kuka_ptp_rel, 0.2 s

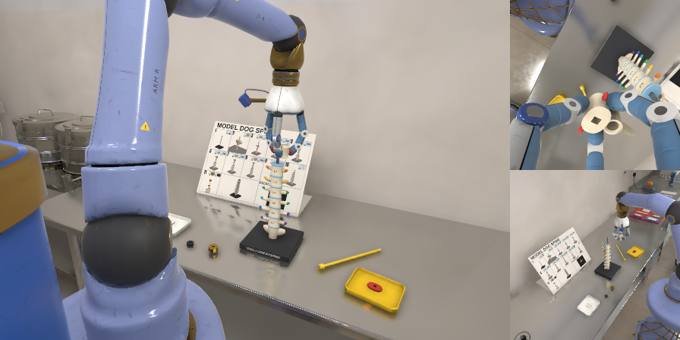R joints -18 17 -54 94 14 77 -22, 438 -188 316, 0 0 -100, 96 -28 0, 24, tips 0 -15 147, 18 11 146, -19 12 146. Torso joints 530. Base. Camera -270 -190 525, 93 8 -35, 10 -99 4

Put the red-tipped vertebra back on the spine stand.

PTP_REL {A1 1.84, A2 2.46, A3 0.93, A4 -6.02, A5 1.64, A6 4.32, A7 0.03}
GRIP(8.7)
